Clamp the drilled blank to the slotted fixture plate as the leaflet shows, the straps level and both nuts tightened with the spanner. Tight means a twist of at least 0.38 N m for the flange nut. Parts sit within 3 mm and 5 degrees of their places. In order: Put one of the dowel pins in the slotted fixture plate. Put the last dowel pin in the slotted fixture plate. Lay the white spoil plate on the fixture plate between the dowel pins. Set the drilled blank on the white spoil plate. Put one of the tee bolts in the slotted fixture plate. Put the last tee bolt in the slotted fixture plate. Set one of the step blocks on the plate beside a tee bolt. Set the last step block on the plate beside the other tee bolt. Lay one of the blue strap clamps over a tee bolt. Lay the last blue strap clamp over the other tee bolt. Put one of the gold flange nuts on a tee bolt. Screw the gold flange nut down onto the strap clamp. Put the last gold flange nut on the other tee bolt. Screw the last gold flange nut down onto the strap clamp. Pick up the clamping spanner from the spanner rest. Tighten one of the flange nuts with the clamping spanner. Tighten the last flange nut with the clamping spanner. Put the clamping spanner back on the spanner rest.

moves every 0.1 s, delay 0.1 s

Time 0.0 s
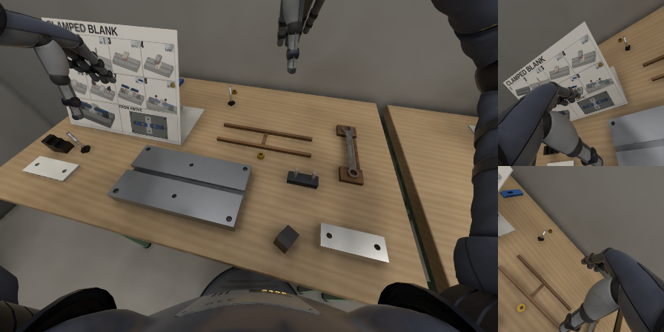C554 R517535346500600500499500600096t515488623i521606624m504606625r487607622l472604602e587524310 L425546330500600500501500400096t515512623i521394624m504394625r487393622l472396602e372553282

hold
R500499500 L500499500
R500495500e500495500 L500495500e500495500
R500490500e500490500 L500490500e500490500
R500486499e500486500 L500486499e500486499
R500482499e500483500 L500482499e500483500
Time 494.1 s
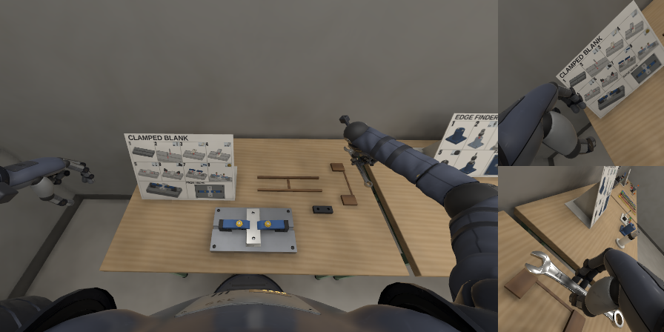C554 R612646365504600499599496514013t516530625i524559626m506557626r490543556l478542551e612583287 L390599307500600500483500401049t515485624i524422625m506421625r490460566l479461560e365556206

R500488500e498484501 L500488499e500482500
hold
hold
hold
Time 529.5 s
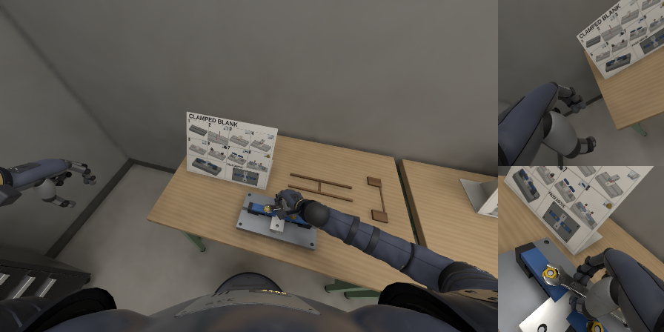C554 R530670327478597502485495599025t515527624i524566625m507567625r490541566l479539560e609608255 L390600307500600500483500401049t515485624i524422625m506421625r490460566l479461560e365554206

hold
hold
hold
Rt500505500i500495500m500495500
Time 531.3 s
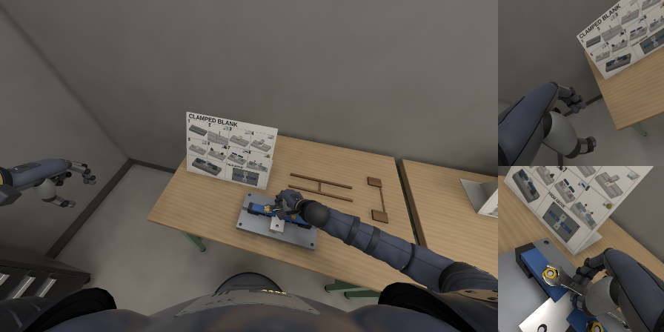C554 R530670326478597502485495599015t515532624i524562625m506562625r491540559l479539554e609608255 L390600307500600500483500401049t515485624i524422625m506421625r490460566l479461560e365554206

Ri499491497
Rt501515495r499501498l500501499
Rr499501499l500501499
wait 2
R500498500501500498500r500501499l500501499
R500496500501500495500
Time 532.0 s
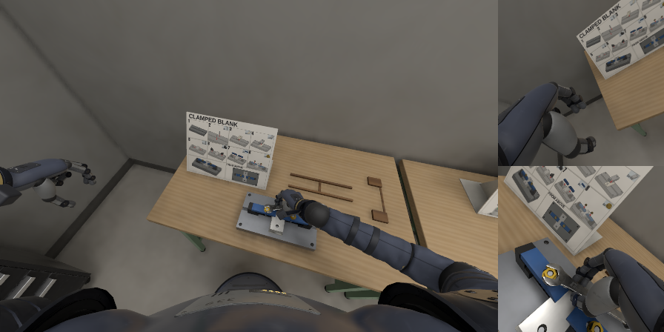C554 R530670326479598503485494599014t515532624i524562625m506561625r490542557l479541551e609608255 L390600307500600500483500401049t515485624i524422625m506421625r490460566l479461560e365554206

R499495499501500492500
R499495499501500490500
R499495500501499490500
R498494500501499490500e493503510
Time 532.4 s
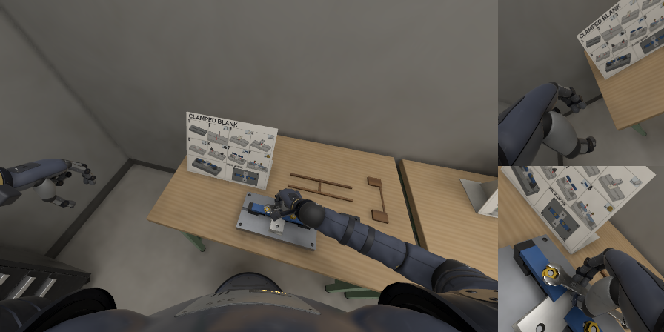C554 R530668326492600504484495599014t515532624i524562625m506561625r490542556l478542551e606610257 L390600307500600500483500401049t515485624i524422625m506421625r490460566l479461560e365554206

R498494500501500491500e493503509
R499496499501500493500
hold
R500499500500500499500
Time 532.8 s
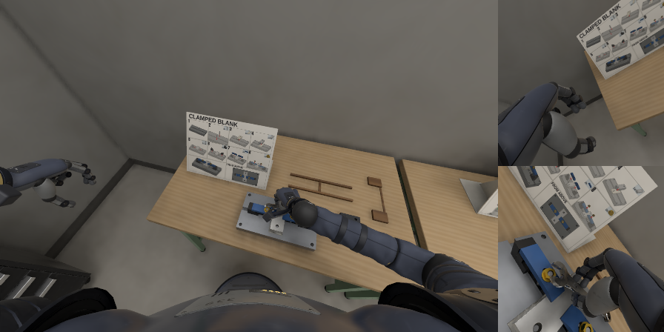C554 R530667326502600505483495598013t514533623i524562625m506560625r490542556l478542551e604611259 L390600307500600500483500401049t515485624i524422625m506421625r490460566l479461560e365554206

Rt503515496i498491497r500501500
hold
hold
R501500501500502500500
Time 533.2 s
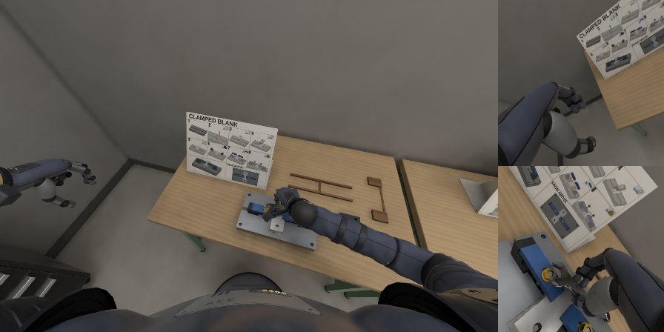C554 R530666326502600505483495599013t514533624i524562625m506560625r490543556l478542551e604611260 L390600307500600500483500401049t515485624i524422625m506421625r490460566l479461560e365554206

R502500502500504500500
R504500503500506500500
R505500504500508500500
R505500505500510500500
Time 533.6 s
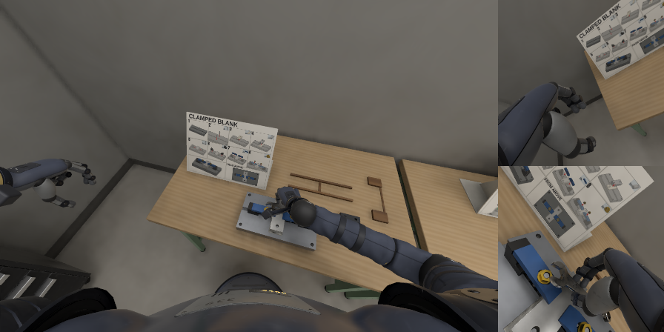C554 R531667328502600505492496600013t514533624i524562625m506560625r490543556l478542551e602613259 L390600307500600500483500401049t515485624i524422625m506421625r490460566l479461560e365554206

R506500506500511500500
R506501506500511499500t504515495i498490497
R506502505500511499500
R506502505500510500500
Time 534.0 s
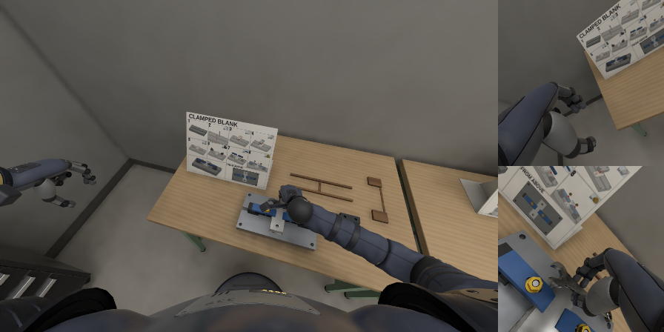C554 R534667330503600504508496600013t515533624i524562625m506560625r490543556l478542551e599615259 L390600307500600500483500401049t515485624i524422625m506421625r490460566l479461560e365554206

R505503505500510500500
R505504505500509500500
R504503504500507500500
R503502502500505500500
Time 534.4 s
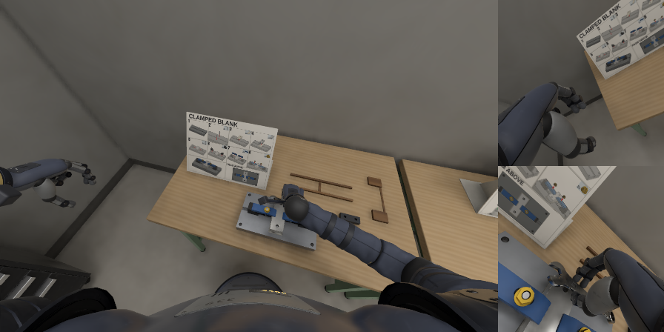C554 R536669332503600504520496598013t515533624i524562625m506560625r490543556l478542551e596617259 L390600307500600500483500401049t515485624i524422625m506421625r490460566l479461560e365554206

R501502501500503500500e499500503
R501501501
Rm500495498
hold
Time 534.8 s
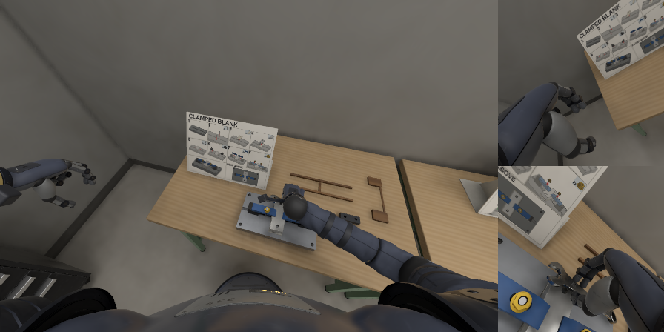C554 R536669333503600504523496597010t516535623i523560625m506559624r490543556l478542551e595617259 L390600307500600500483500401049t515485624i524422625m506421625r490460566l479461560e365554206

Rm500493498
Rt499502500i500498500m500498500
R499501498t499501500i500498500m500499500l500500501
R500500500t498491504i501503502m500501503r500497510l501497509
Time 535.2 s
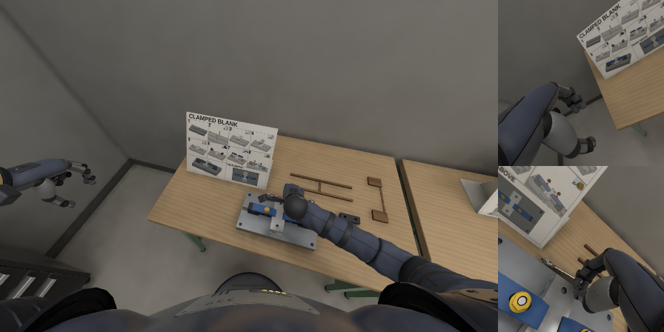C554 R536669333503600504523496597000t517544621i523555624m506554623r490543556l478542551e595617259 L390600307500600500483500401049t515485624i524422625m506421625r490460566l479461560e365554206

Rt498495503i501500501m500499502
Ri501499501m500498502
Rt500502501i500496500m500496500l500500502
Rt500503500i500496500
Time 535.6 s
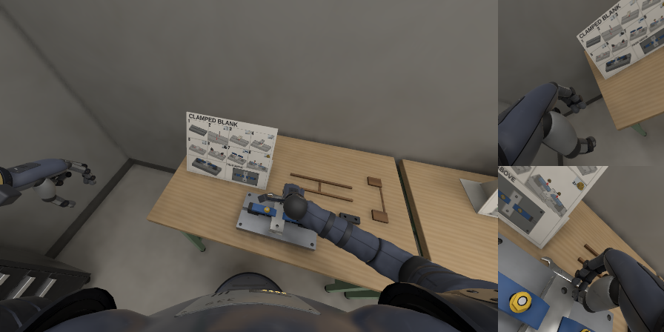C554 R536669333503600503523496597000t515539624i524554625m506552625r490540566l479539559e595617259 L390600307500600500483500401049t515485624i524422625m506421625r490460566l479461560e365554206

Rt500504500i500496500
R502498499496500501500t500503499i500499500m500498499
R505495498490499503500t502516494i498493497m499492496r500500498l500501498
R507493498486498504500t504530485i496486493m498485491r500500497l501500497
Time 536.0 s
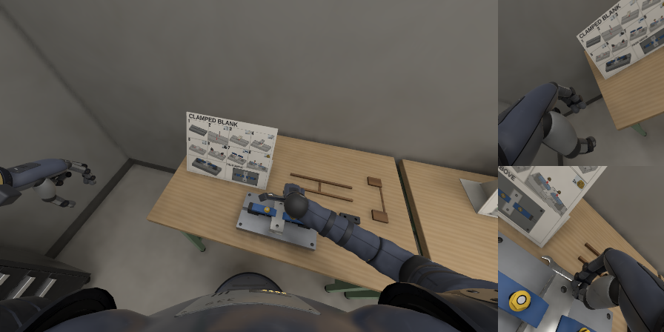C554 R537669332502600499523500597000t515541624i524552625m506551625r490540566l479539559e596617260 L390600307500600500483500401049t515485624i524422625m506421625r490460566l479461560e365554206

R508492499485498505500t506538476i495481490m498481487r500500497l501500497
R507493498486498505500t506536477m498482488r500500497l501501497
R505494499489498503500r500500497l501500498
R503496499493499502500t505532479r500500497l500500498
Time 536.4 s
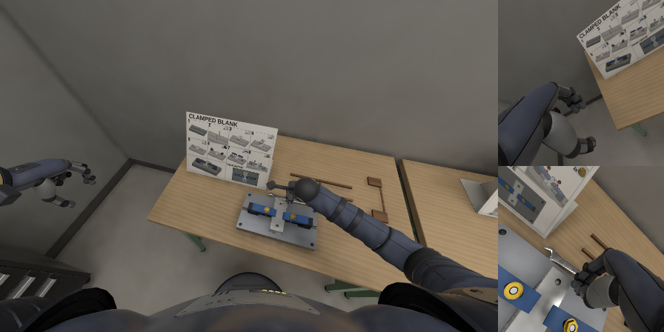C554 R540665330496597477519523595000t515548622i523551625m506548623r490540561l479540555e599613264 L390600307500600500483500401049t515485624i524422625m506421625r490460566l479461560e365554206

Rr500500497l500500498
Rl500500498
Rr500501497l500501498
Rt504524486i497488494m499490494l500501498
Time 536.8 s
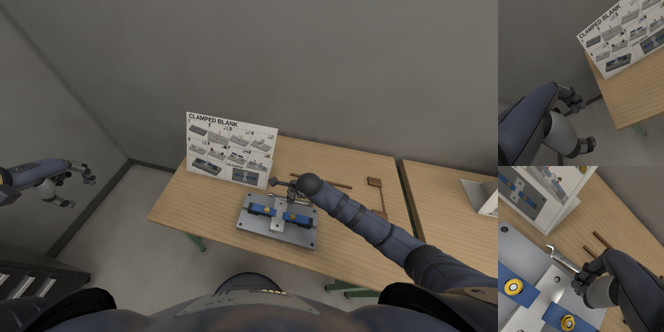C554 R540665330495597475519526595000t515548622i523551625m506547623r490540559l479540553e599613265 L390600307500600500483500401049t515485624i524422625m506421625r490460566l479461560e365554206

Rt512485503i498508501m499509500
Rt514471504i498508501
Rt513462504i498509501m498509500
Rt513461500i498512501m499512502
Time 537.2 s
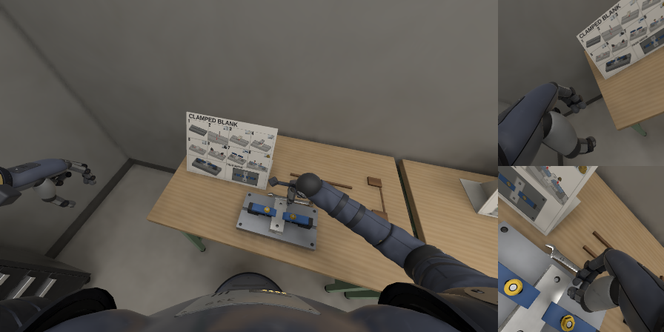C554 R540665330495597475519526595011t526530625i522557625m505555623r490541557l479541552e599613265 L390600307500600500483500401049t515485624i524422625m506421625r490460566l479461560e365554206

Rt513472497i499512501m500512502
Rt513480496i499513501m500513502
Rt513490496i500514501m500513502
Rt515496495i500514500m500513501
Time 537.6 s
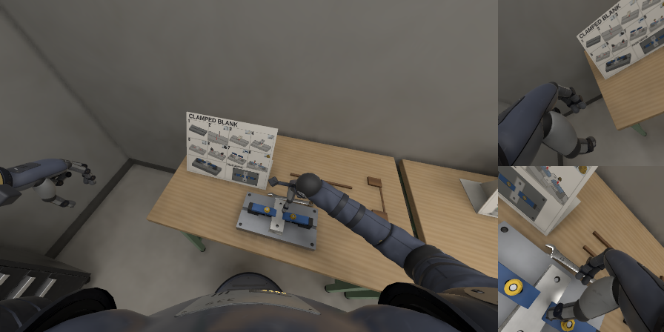C554 R540665330495597475519526595065t543493622i520575627m504571626r490541557l479541552e599613265 L390600307500600500483500401049t515485624i524422625m506421625r490460566l479461560e365554206

Rt516500495i500513500m500513501
Rt515500494i501513498m500513499
Rt515501494i501510498m500513499
Rt515502494m500510499
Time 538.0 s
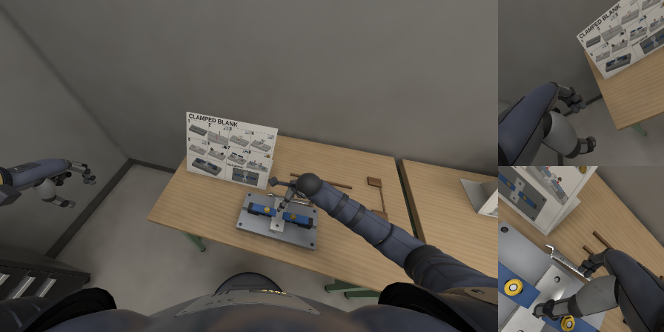C554 R540665330495597475519526595081t563493615i521591626m504588626r490541557l479541552e599613265 L390600307500600500483500401049t515485624i524422625m506421625r490460566l479461560e365554206

Rt514502493
R500502500t515503491
R500504500t514504490
R500505499t512503492
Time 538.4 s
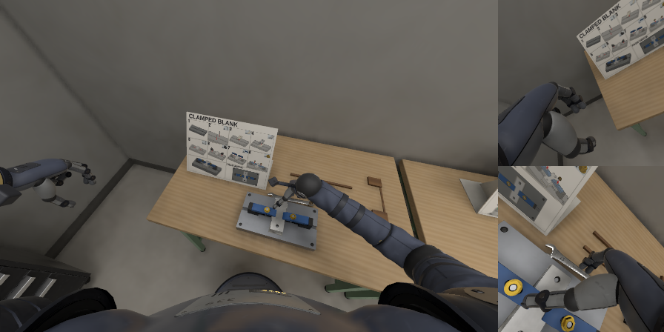C554 R540666330495597475519526595081t582497605i521593625m504593626r490541557l479541552e599613265 L390600307500600500483500401049t515485624i524422625m506421625r490460566l479461560e365554206

R500505500t511503491
R500505500t511504490
R500505500t512505488
R500506500t511504489
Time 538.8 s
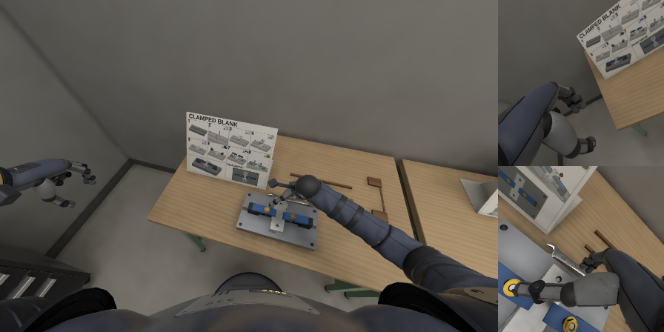C554 R540668330495597475519526595077t596501593i521593625m504593625r490541557l479541552e598614264 L390600307500600500483500401049t515485624i524422625m506421625r490460566l479461560e365554206

R500506500t510504489
R500505499t509505488
R500504499t509507487
R500503500t508507487
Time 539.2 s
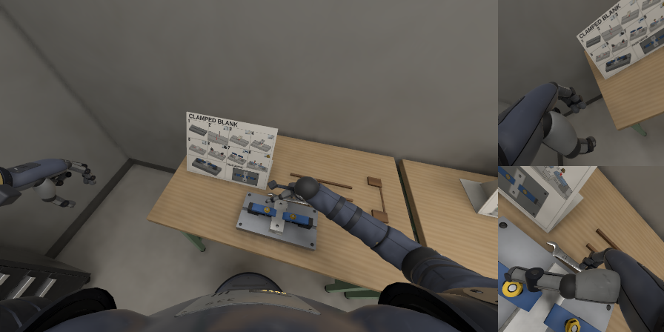C554 R540670330495597475519526595071t609508578i521593625m504593625r490541557l479541552e598614264 L390600307500600500483500401049t515485624i524422625m506421625r490460566l479461560e365554206

Rt507506487
Rt507506487
Rt506506486
Rt505507486
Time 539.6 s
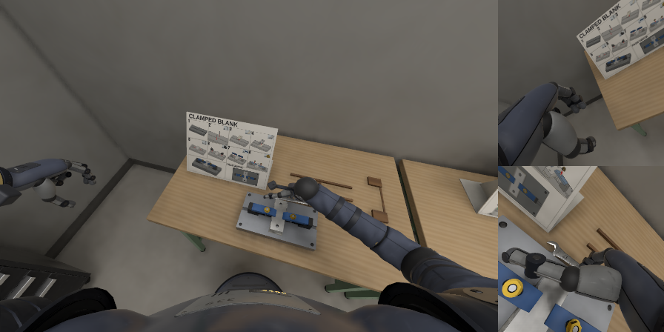C554 R540671330495597475519526595063t618515561i521593625m504593625r490541557l479541552e598614264 L390600307500600500483500401049t515485624i524422625m506421625r490460566l479461560e365554206

R501503500t504509483
R501507499t503507487
R500510499
R500511500
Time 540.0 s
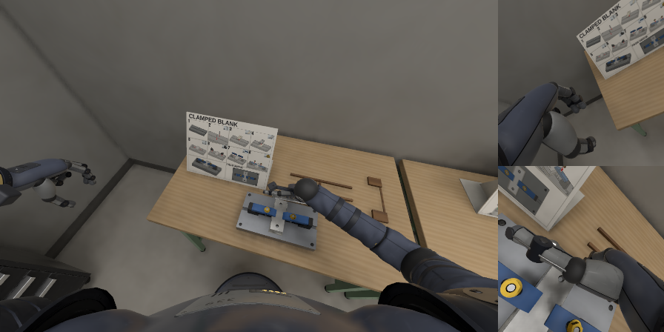C554 R540673330495597475519526595054t622524545i521593625m504593625r490541557l479541551e597615263 L390600307500600500483500401049t515485624i524422625m506421625r490460566l479461560e365554206

R500511500
R500511500
R500512500e499500501
R501512500
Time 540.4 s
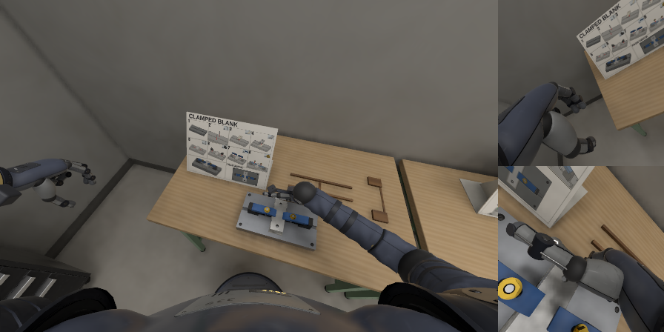C554 R540678330495597475519526595053t623525544i521593625m504593625r490541557l479541551e597615263 L390600307500600500483500401049t515485624i524422625m506421625r490460566l479461560e365554206

R501511500
R500511499
R499509500
R500508500
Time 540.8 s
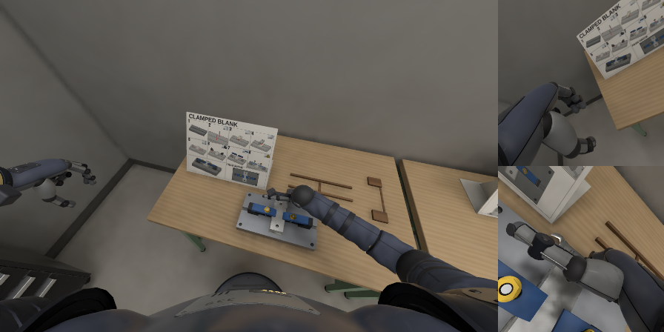C554 R540683330495597475519526595053t623525544i521593625m504593625r490541557l479541551e595616263 L390600307500600500483500401049t515485624i524422625m506421625r490460566l479461560e365554206

R500506500
hold
hold
R501500503m499502500
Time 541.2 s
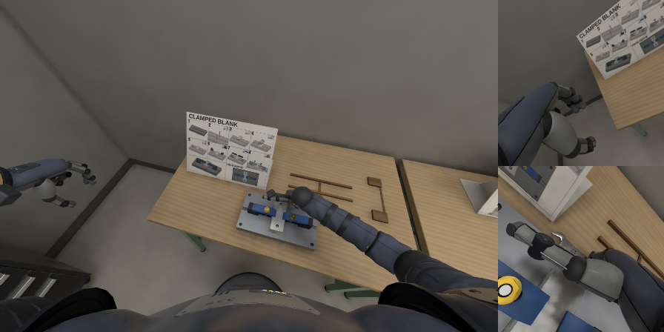C554 R540684330495597475519526595053t623525544i521593625m504593625r490541557l479541551e595616262 L390600307500600500483500401049t515485624i524422625m506421625r490460566l479461560e365554206

R502500507
R502500509m498503499
R501500509m499504499
R501500509
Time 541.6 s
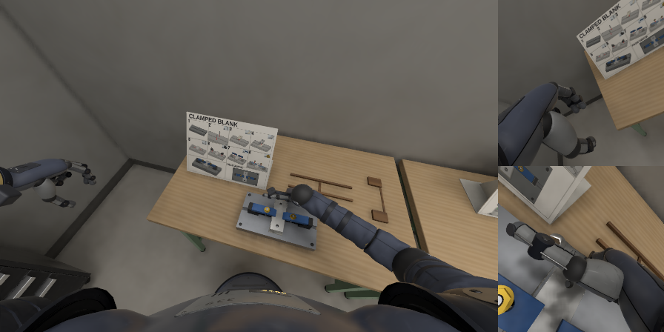C554 R541684333495597475519526595054t623525544i521593625m503594625r490541557l479541551e594616264 L390600307500600500483500401049t515485624i524422625m506421625r490460566l479461560e365554206

R502500508m501502500
R502500508m502500501
R502500508m503497502
R502500509m503496502
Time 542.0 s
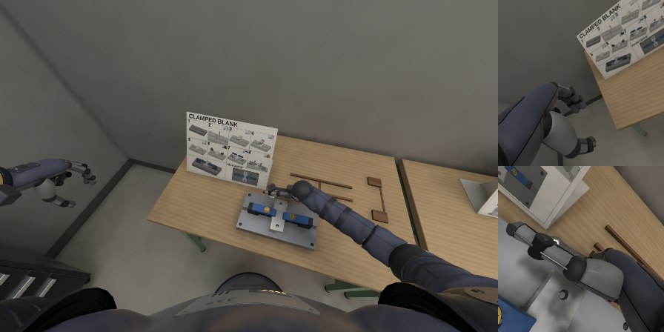C554 R542684337495597475519526595054t623525544i521593625m505594625r490541557l479541551e593616266 L390600307500600500483500401049t515485624i524422625m506421625r490460566l479461560e365554206

R501501508m502495502
R501501505i499501501m500497500
Rm498501499
Rm496506497
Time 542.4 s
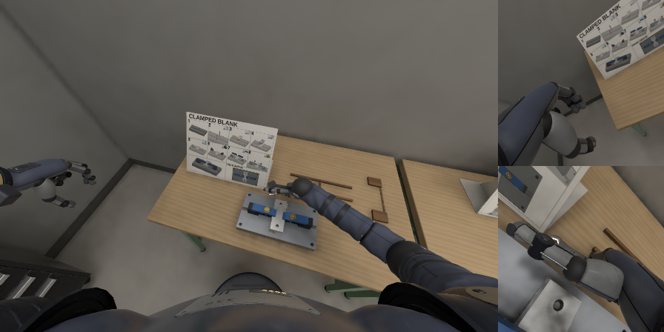C554 R542684339495597475519526595051t623525544i521593626m506589626r490541557l479541551e593616268 L390600307500600500483500401049t515485624i524422625m506421625r490460566l479461560e365554206

Ri499501500
R500499500i500502499m499503499
R500493499m501500501
R500487500501499500500i501501499
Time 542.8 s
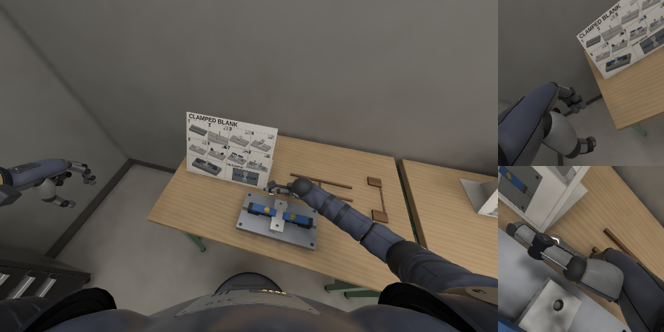C554 R542683339495597475519526595054t623525544i520594625m503594624r490541557l479541551e593616267 L390600307500600500483500401049t515485624i524422625m506421625r490460566l479461560e365554206

R502486507505498499500i501499500
R504488516509498498500
R505489522512497498500
R505489524513496497500
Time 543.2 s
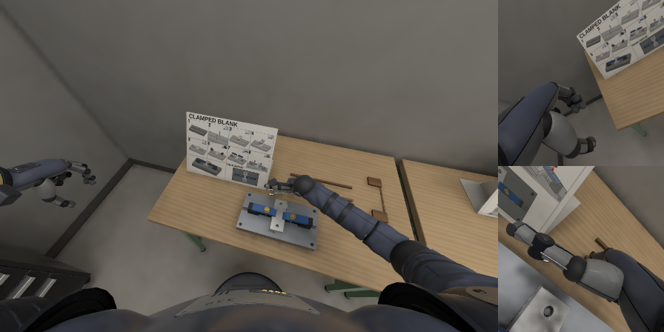C554 R543678344497599484517516597054t623525544i521594625m504594625r490541557l479541551e594615268 L390600307500600500483500401049t515485624i524422625m506421625r490460566l479461560e365554206

R505490522512497497500
R504493517509498498500
R502496509505499499500
R501499503502499500500
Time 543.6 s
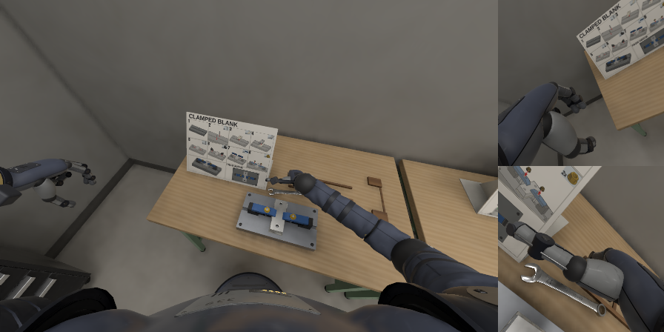C554 R545675353501600499513501599054t623525544i521593625m504594625r490541557l479541551e595614268 L390600307500600500483500401049t515485624i524422625m506421625r490460566l479461560e365554206

R500500500
Re502498502
hold
hold
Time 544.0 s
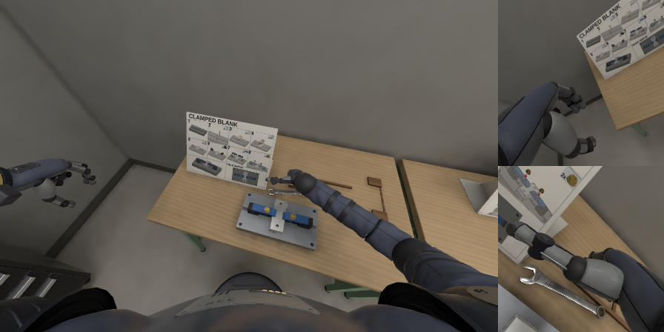C554 R545675353501600500512500599054t623525544i521593625m504594625r490541557l479541551e595614269 L390600307500600500483500401049t515485624i524422625m506421625r490460566l479461560e365554206

hold
Rt497492514i499502500m500494499
Rt481478541i497506500m501474491r500500502l500500501
Rt456469560i495510499m501459474l500499501
Rt427472560i495509498m502459460r500499506l500499504
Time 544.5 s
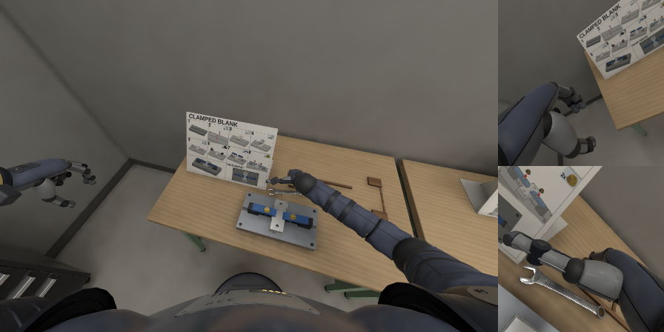C554 R545675353501600500512500599062t613510571i519598625m504577620r490541558l479541552e596614269 L390600307500600500483500401049t515485624i524422625m506421625r490460566l479461560e365554206

Rt412484540m502476460r500499506l501499505
Rt434494518r500499506l501500506
Rt466499505r500500502l500500503
Ri500501500m500499496r500500502l500500502
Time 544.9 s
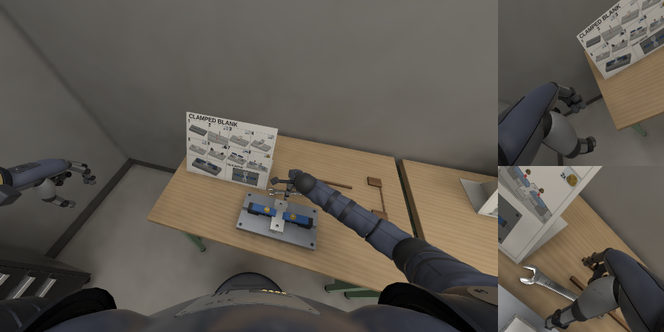C554 R545675353501600500512500599072t521488623i515605624m506544577r490540565l479539558e595614269 L390600307500600500483500401049t515485624i524422625m506421625r490460566l479461560e365554206

Rt497500500l500500502
Rt498501500i500498501
Rt498509501i500484501l500500501
R500501500t499513501i500482498
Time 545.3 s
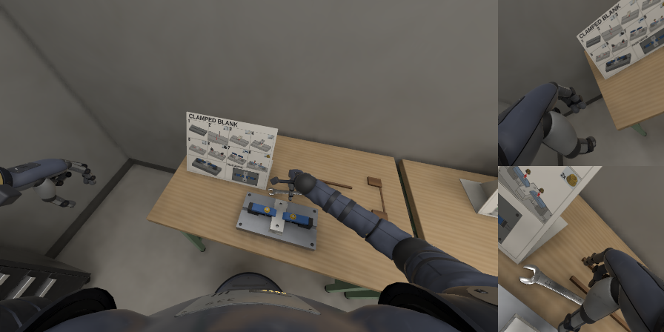C554 R545675353501600500512500599072t516488623i515606624m506543574r490540566l479539560e595614269 L390600307500600500483500401049t515485624i524422625m506421625r490460566l479461560e365554206

R500502500t500515500i500486496
R500504500t500512494i500488484
R500507500500499500500t500512487i501489485
R499510500500498500500t501511484i501490489
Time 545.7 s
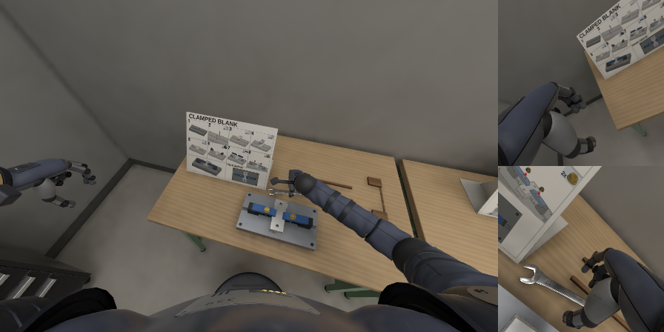C554 R545676353501600500512500599041t515506621i515581615m506543574r490540566l479539560e595614269 L390600307500600500483500401049t515485624i524422625m506421625r490460566l479461560e365554206

R499512501500498500500t501512488i501490497
R500515501500498500500t501513493i500494499
R500515501500498500500i501495500
R500513501500498500500t500502499i501495499l500500499
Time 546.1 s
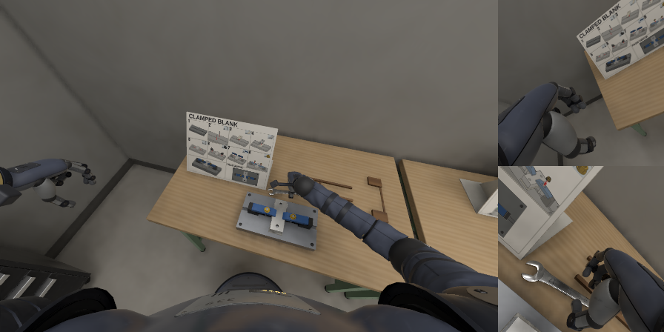C554 R545681353501600500509500600023t516519607i517571608m506543574r490540566l479539560e594615269 L390600307500600500483500401049t515485624i524422625m506421625r490460566l479461560e365554206

R500508500t500506498i502489496m500500498r500501498l500500498
Rt500499500i500499500m500501500r500501500l501500500
Rt500501500i499501500l500500501
R500500500t501499501i499505502
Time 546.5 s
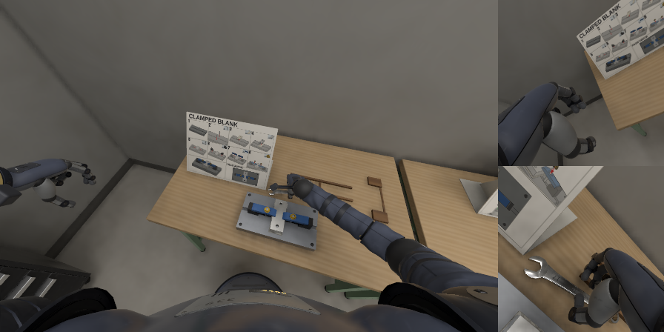C554 R545684353501600500508500600014t517525606i518565606m506543573r491540565l479539559e593615269 L390600307500600500483500401049t515485624i524422625m506421625r490460566l479461560e365554206

Rm500500501
R500505500
R500513500i500501500
R499518499
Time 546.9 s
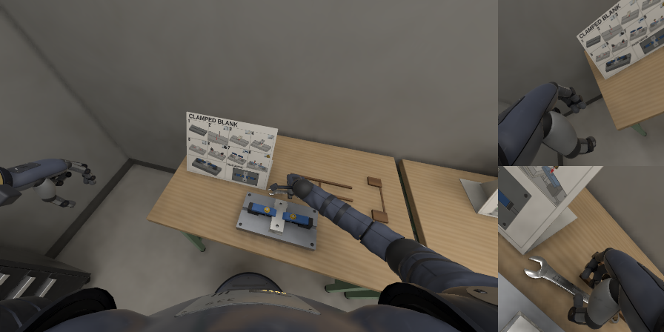C554 R545686354501600500508500600016t517525606i517568608m506544574r490541566l478539560e592616269 L390600307500600500483500401049t515485624i524422625m506421625r490460566l479461560e365554206

R500517499
R500511500
R501505500
hold
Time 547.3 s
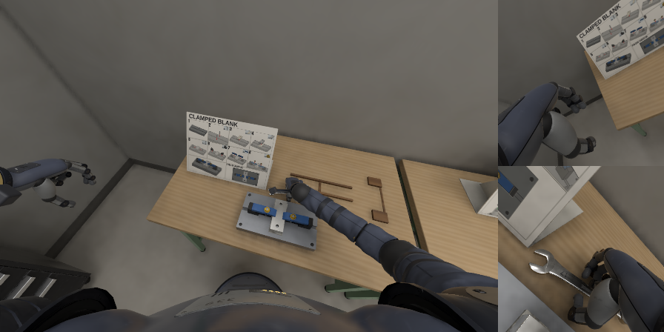C554 R545692353501600500507500600016t517525606i517568607m506544574r490541566l478539560e589617268 L390600307500600500483500401049t515485624i524422625m506421625r490460566l479461560e365554206

hold
Rt500505500i500496501
hold
Ri500495500
